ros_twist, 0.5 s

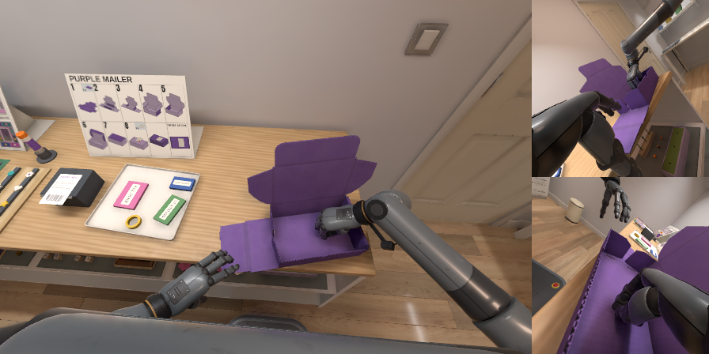R 405 -160 838, 1 6 -100, 7 100 6, 0, tips 15 46 122, 24 51 125, 6 51 124, -13 52 121. L 238 137 884, 36 -33 -87, -65 58 -49, 96, tips 17 13 122, 29 -106 123, 6 -107 124, -18 -107 121. Base. Camera 120 6 1506, 59 5 -81, 8 -100 0

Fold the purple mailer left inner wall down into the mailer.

right_twist: {linear: {x: 0.000, y: 0.000, z: 0.000}, angular: {x: 0.00, y: 0.00, z: 0.00}}
right_gripper: {position: 0.000}
right_thumb: {thumb_x: 0.000, thumb_y: 0.000, thumb_z: 0.000}
right_index: {index_x: 0.000, index_y: 0.000, index_z: 0.000}
right_middle: {middle_x: 0.000, middle_y: 0.000, middle_z: 0.000}
right_ring: {ring_x: 0.000, ring_y: 0.000, ring_z: 0.000}
left_twist: {linear: {x: -0.060, y: 0.002, z: -0.088}, angular: {x: -0.12, y: -0.18, z: 0.47}}
left_gripper: {position: 0.096}
left_thumb: {thumb_x: 0.000, thumb_y: 0.000, thumb_z: 0.000}
left_index: {index_x: 0.000, index_y: 0.000, index_z: 0.000}
left_middle: {middle_x: 0.000, middle_y: 0.000, middle_z: 0.000}
left_ring: {ring_x: 0.000, ring_y: 0.000, ring_z: 0.000}
cmd_vel: {linear: {x: 0.000, y: 0.000}, angular: {z: 0.000}}
